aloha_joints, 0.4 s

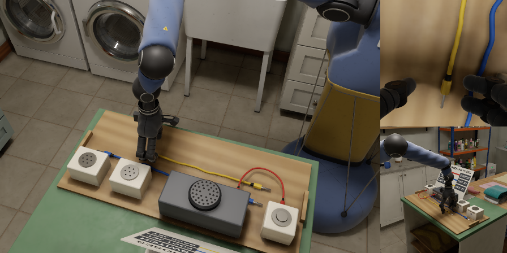R joints -32 119 12 101 -63 20 109, 651 -668 901, 0 0 -100, 99 14 0, 64, tips 0 -51 177, 15 35 164, -15 35 163. Torso joints 602. Base. Camera 1268 -310 1858, -60 -23 -77, -36 93 1
[-0.555, 2.085, 0.216, 1.767, -1.091, 0.343, 1.909, 0.42, 0.000, -0.051, 0.177, 0.015, 0.035, 0.164, -0.015, 0.035, 0.163, 0.602, 0.000, 0.000, 0.000]

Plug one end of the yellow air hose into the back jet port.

[-0.614, 2.077, 0.224, 1.760, -1.045, 0.312, 1.917, 0.26, 0.000, -0.032, 0.159, 0.015, 0.029, 0.160, -0.015, 0.029, 0.160, 0.602, 0.000, 0.000, 0.000]
